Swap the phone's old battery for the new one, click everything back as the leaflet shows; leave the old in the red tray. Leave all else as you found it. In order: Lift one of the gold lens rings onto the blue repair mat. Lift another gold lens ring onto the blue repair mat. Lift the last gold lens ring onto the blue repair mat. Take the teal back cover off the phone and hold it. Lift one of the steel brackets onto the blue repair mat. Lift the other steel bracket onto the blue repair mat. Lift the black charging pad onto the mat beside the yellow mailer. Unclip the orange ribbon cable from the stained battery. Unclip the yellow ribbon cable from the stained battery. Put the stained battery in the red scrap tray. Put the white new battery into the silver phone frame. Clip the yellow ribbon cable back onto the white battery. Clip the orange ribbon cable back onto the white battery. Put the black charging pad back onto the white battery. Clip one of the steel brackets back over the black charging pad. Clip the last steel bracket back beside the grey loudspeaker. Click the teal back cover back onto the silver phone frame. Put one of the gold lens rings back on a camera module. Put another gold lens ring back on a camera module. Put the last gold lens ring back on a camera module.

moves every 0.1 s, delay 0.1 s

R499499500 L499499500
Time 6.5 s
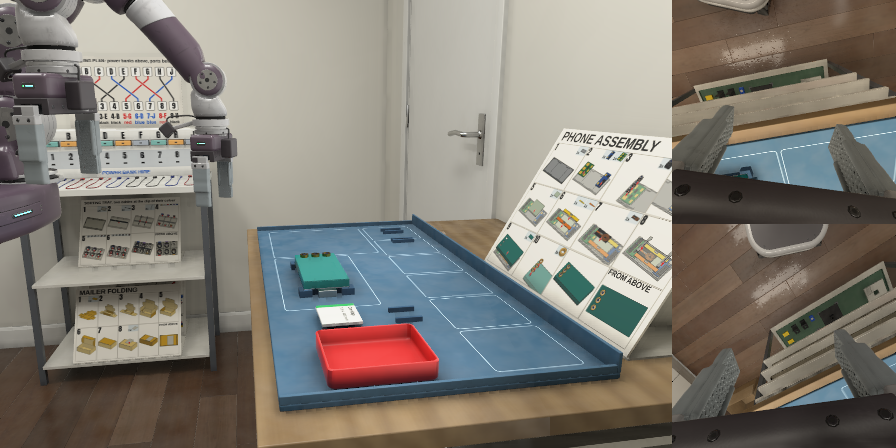C513 R408528429500600500521500598094e349436416 L438552516500600500521500598094e388447510

B504500503
B513501512
B526501524
R503501499 B539502535
B549503543
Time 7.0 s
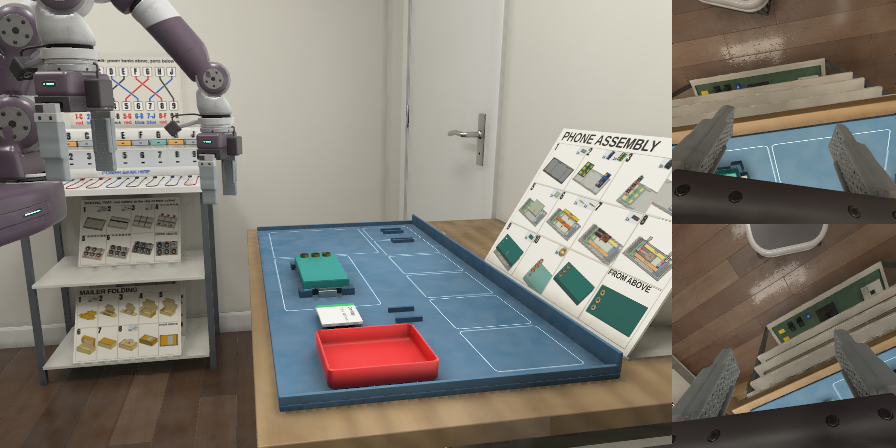C513 R415527432500600500517500599094e356436416 L441552521500600500517500599094e392447511

L503501499 B557505550
B562505556
B564505558
B563505557
B559505553
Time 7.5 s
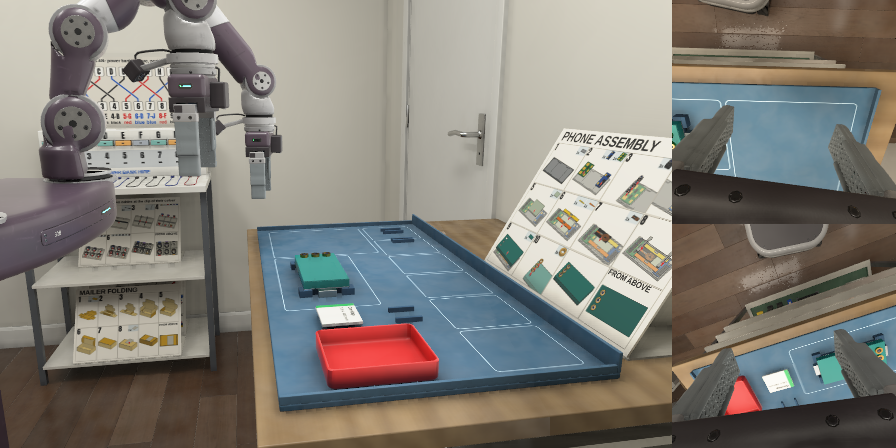C513 R452528447500600500497500600094e394436420 L460552539500600500497500600094e411447519

B553504547
B544503539
B532502529
B518501517
hold
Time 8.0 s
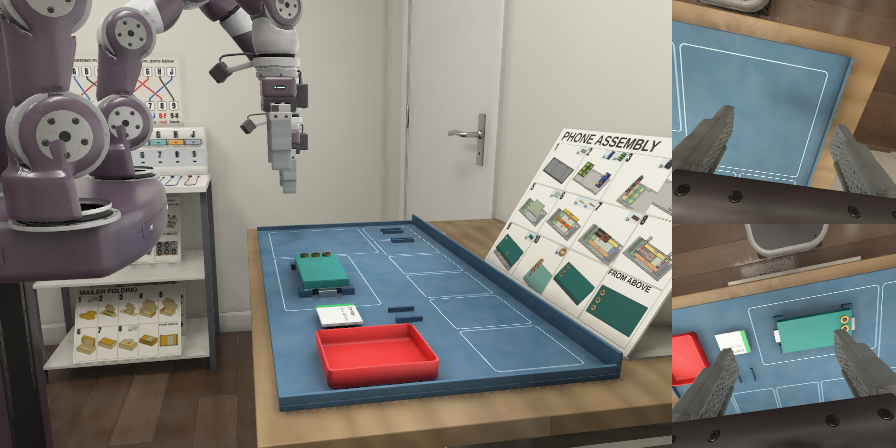C513 R477528463499600500483500598094e425436428 L471553556499600500483500598094e426447530

hold
hold
hold
hold
hold
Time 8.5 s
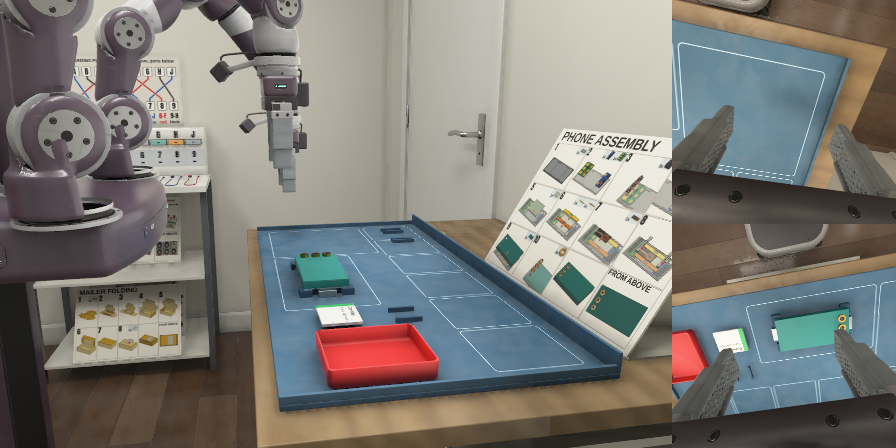C513 R477528464500600500482500598094e427436429 L471552556500600500482500598094e427447530

hold
hold
R501503493500500500491 L500500493500500500494
R505506487500500500481 L502501487500500500489
R507509483 L504501482
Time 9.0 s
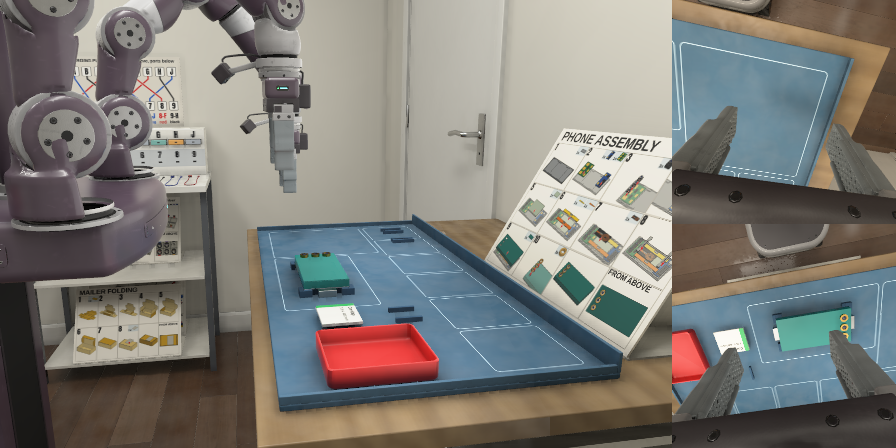C513 R478529461499600500482500598075e428436429 L472553553500600500482500598083e428447529

R508509482500500499491 L504501478500500500494
R509509480 L504502477
R509509479500500500490 L504503477500500500495
R509511477 L505503475
R509512475500500499491 L505504472500500499494
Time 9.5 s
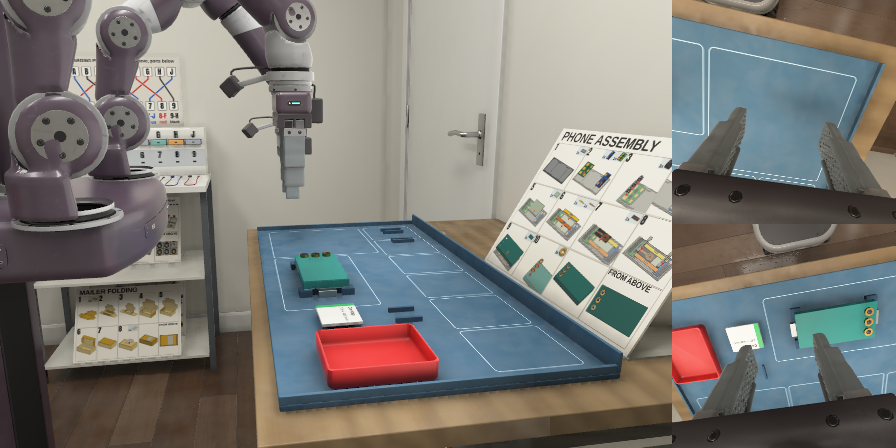C513 R482534452499600500482500598056e430437428 L474554543499600501482499598072e429447525

R509512476 L505503469
R509511477499500499491 L505502468499500500495
R509510478 L505502469
R509508480499500500490 L506503470499500500494
R507507483 L505503470
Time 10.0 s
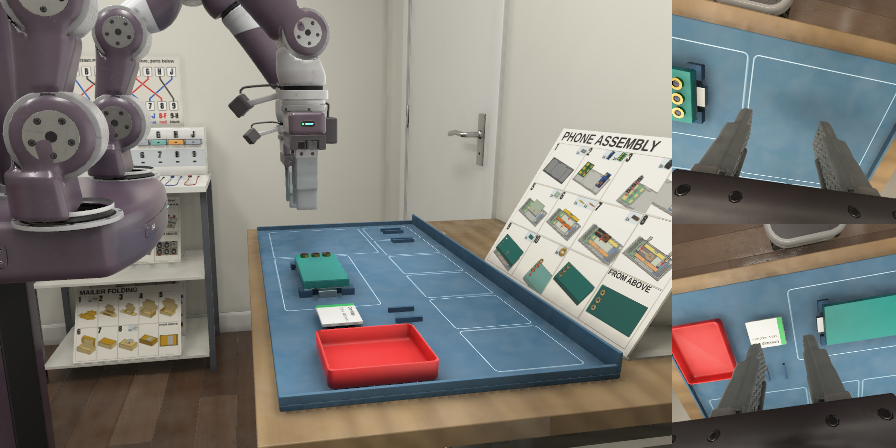C513 R488541439499600500482500598028e437439425 L478556525499600501482499598055e432447517

R505506486500501499500 L505503470500500499495
R502504491 L505503470
L506503470499501500494
L506504471
L506505473499500500495
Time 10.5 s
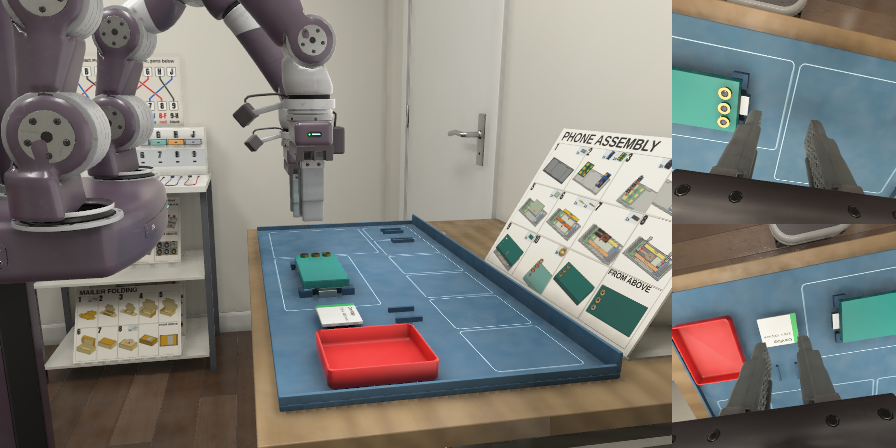C513 R489543435500600500483500599028e438440424 L480558511499600501483499598044e434449512

L504507474
L503510476499500499494
L502512479
L501513482500500500495
L501512485
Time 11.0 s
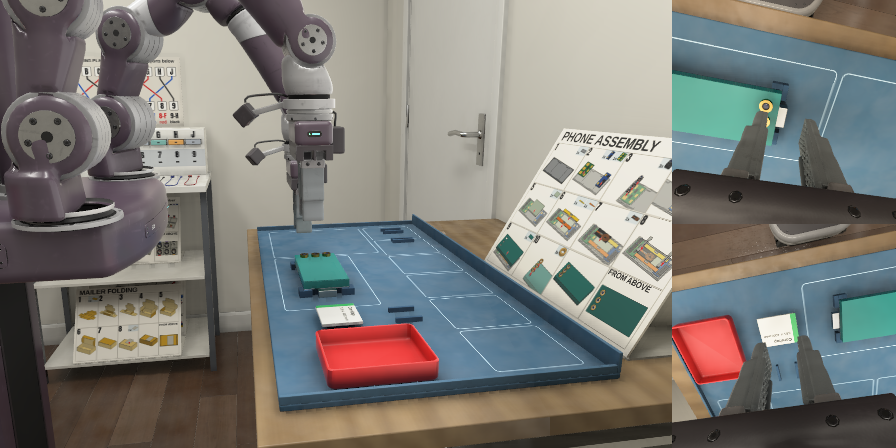C513 R489543435500600500483500599028e438440424 L483563498500600501482499598028e438452505

L501511488
L500506493
hold
hold
hold
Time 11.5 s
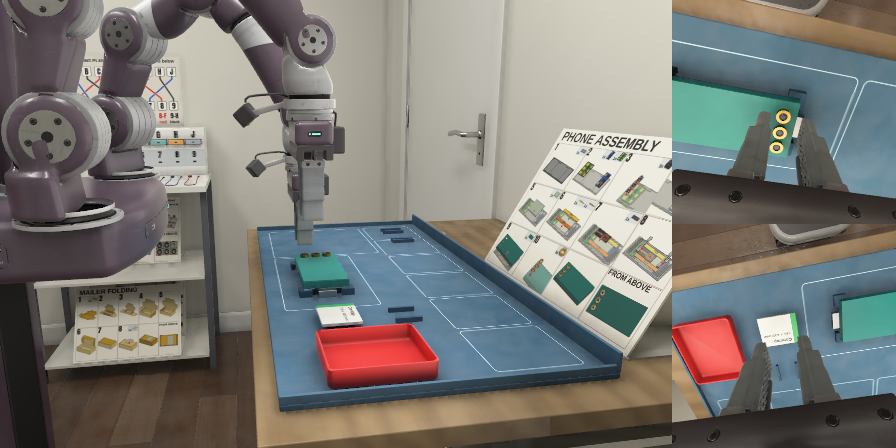C513 R490543435500600500483500599028e438440424 L483567494500600501482499598028e441455502

hold
L499499500
R499498501 L498498501
hold
hold
hold
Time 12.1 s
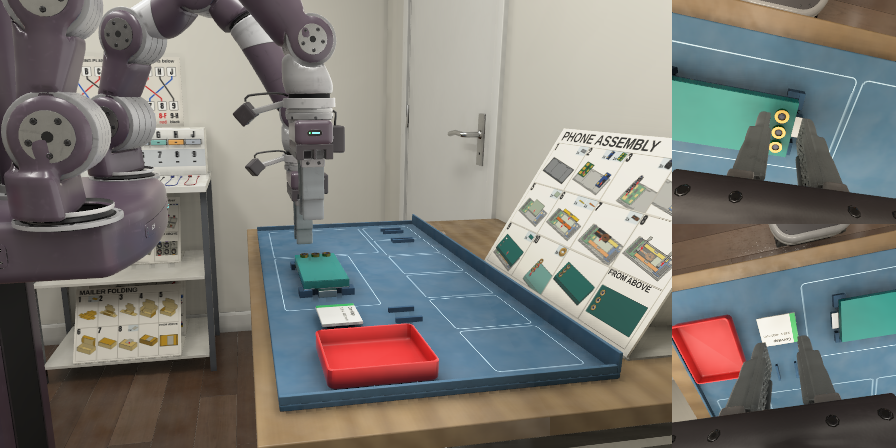C513 R489543435500600500483500599028e438440424 L483567494500600501482499598028e441455502

L500503499500500500503
L500506499
L500507500500500500496
L500508500500500499494
L500508500
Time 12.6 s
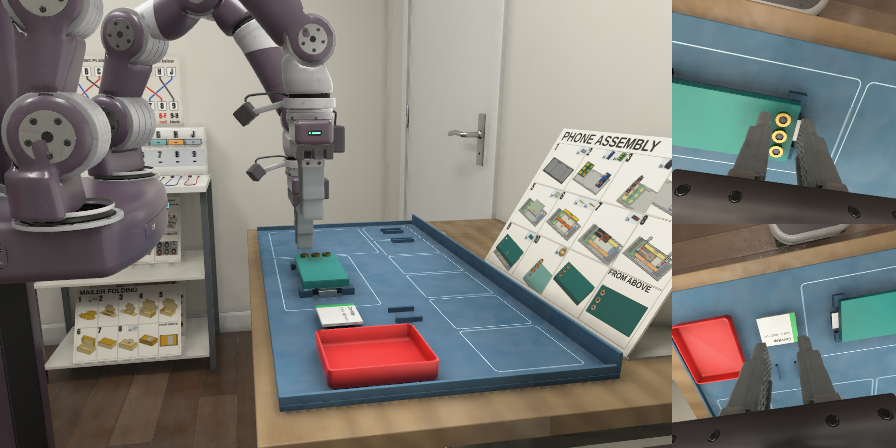C513 R490543435500600500483500599028e438440424 L483570494500600501482499598025e442456502

L499508499500501500500
L499507499
L499506499
L499503500
L499501500499500499503
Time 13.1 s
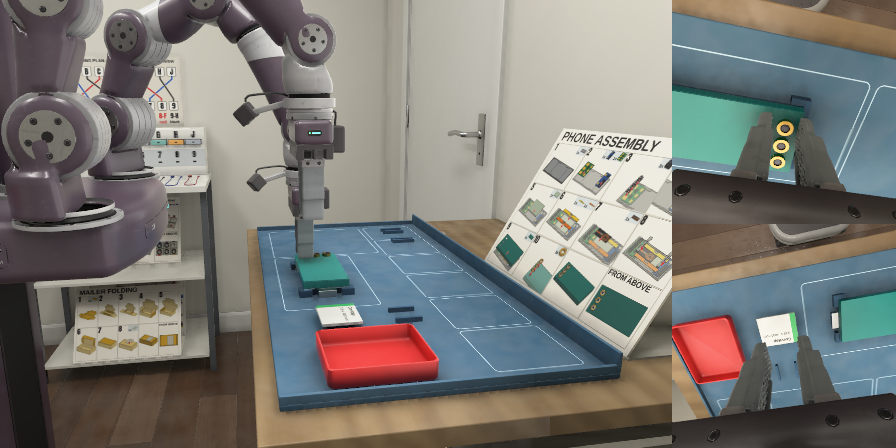C513 R490543435500600500483500599028e438440424 L483574493500600501483499599025e445459501

hold
L499499500500500500496
hold
hold
hold
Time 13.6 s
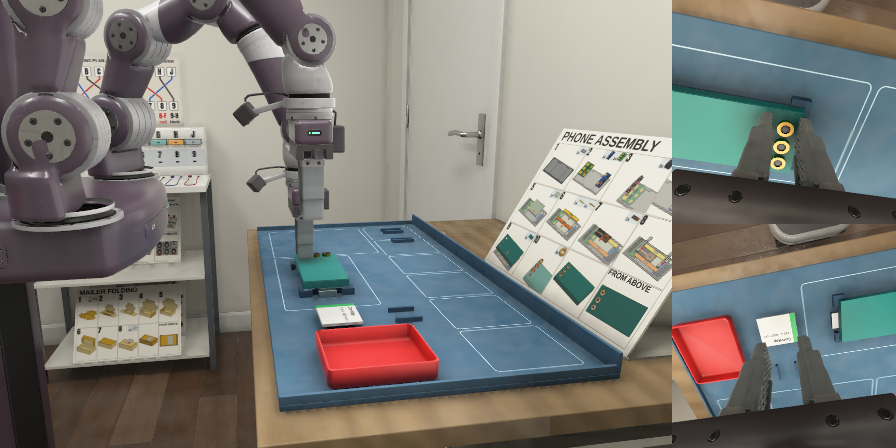C513 R490543435500600500483500599028e438440424 L483574493500600500483500599024e445459501

L499500501500500500496
L498501501500500500476
hold
hold
hold
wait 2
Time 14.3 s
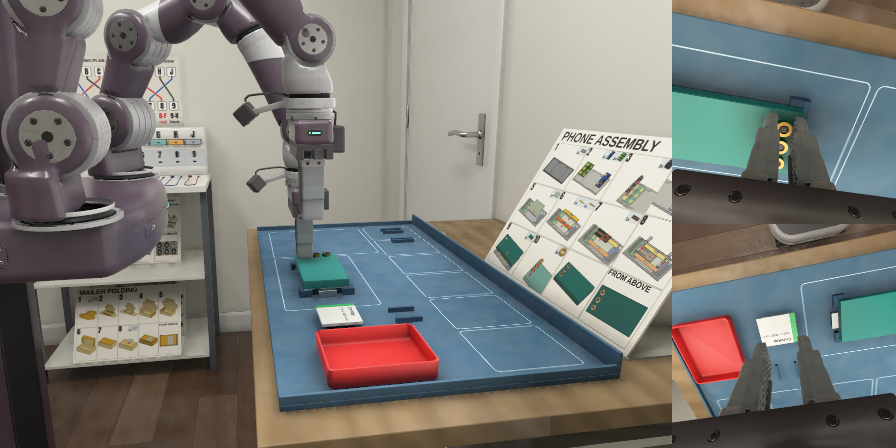C513 R490543435500600500483500599028e438440424 L483574494500600500483500599015e445459501

hold
L498500500
L498499500
L499499500
L499498500
hold
L499497501
hold
L499498500
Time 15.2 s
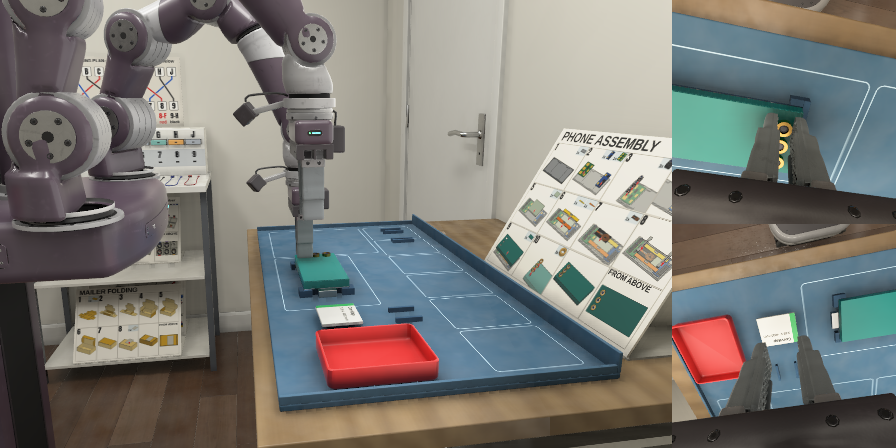C513 R490543435500600500483500599028e438440424 L483574494500600500483500599015e445459501

hold
hold
L499495501
L498490502
L496490507
L495493512
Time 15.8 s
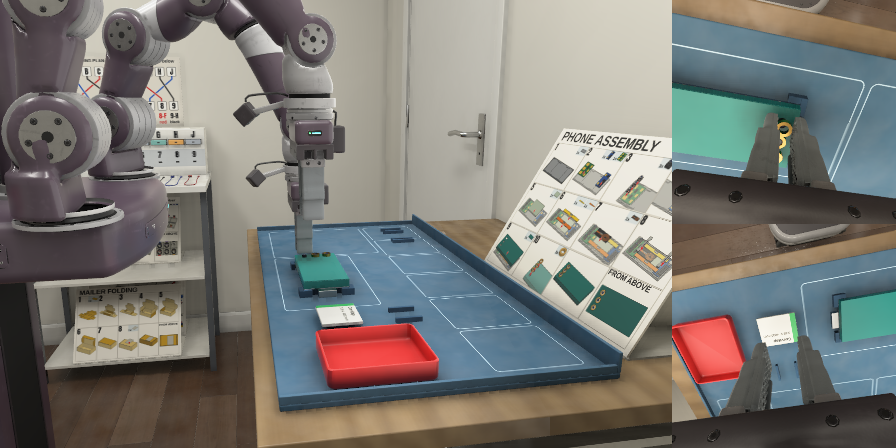C513 R490543435500600500483500599028e438440424 L483571494500600500483500599015e444457502

L493497517
L492499520
L490500521
L489501521
L492505517
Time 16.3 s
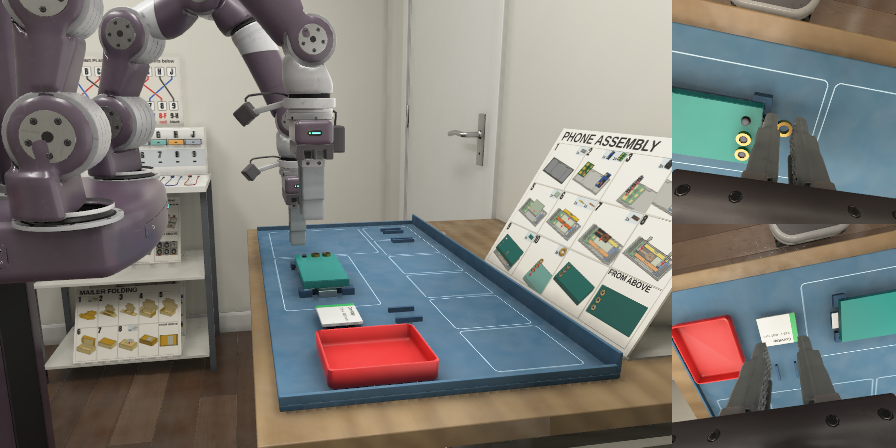C513 R490543435500600500483500599028e438440424 L479570504500600500483500599015e441455507

L494511512
L496515507
L498517502
L500516500
L500513499
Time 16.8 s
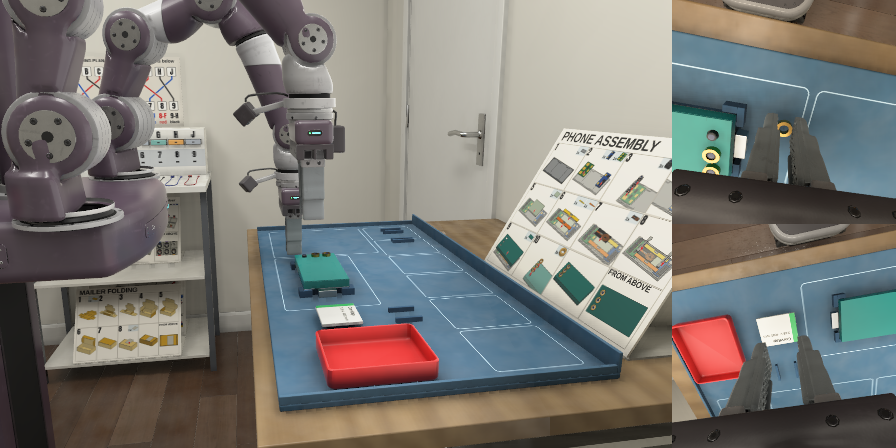C513 R490543435500600500483500599028e438440424 L477578508499600500483500599015e444458510

L500508500
L500503500
L500500500
hold
hold
L500500500500500500515
